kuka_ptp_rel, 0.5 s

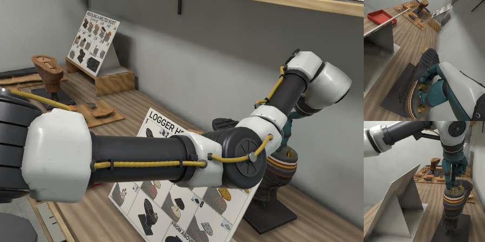R joints 52 53 52 66 -94 -57, 490 -598 238, 0 0 -100, 84 54 0, 24, tips 14 27 124, 24 65 125, 6 67 125, -10 40 61, -22 39 54. Torso joints 405. Base. Camera -267 -396 658, 90 4 -44, 7 -100 4

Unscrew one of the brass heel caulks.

PTP_REL {A1 -22.34, A2 7.48, A3 25.14, A4 -1.77, A5 17.48, A6 42.79}
GRIP(25.3)
SET_thumb({thumb_x 0.9, thumb_y -1.0, thumb_z 0.5})
SET_index({index_x 0.0, index_y 0.3, index_z 1.0})
SET_ring({ring_x 0.2, ring_y -0.1, ring_z 2.6})
SET_little({little_x -0.4, little_y 0.2, little_z 2.5})
